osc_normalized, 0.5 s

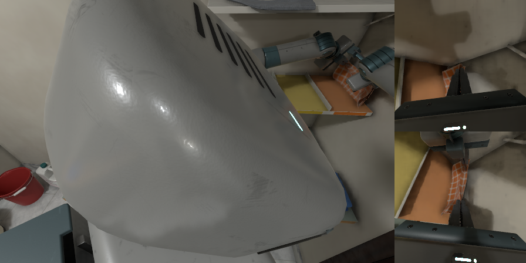R 918 102 460, 81 18 -56, 57 -43 70, 3. L 1030 254 459, 90 -3 -44, 41 -31 85, 3. Base. Camera 42 -92 834, 36 61 -71, 85 -53 -3

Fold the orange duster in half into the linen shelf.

[-0.095, 0.074, -0.137, 0.063, 0.083, -0.002, 0.97, -0.091, 0.075, -0.137, 0.096, 0.115, 0.001, 0.98, 0.000, 0.000, 0.000]
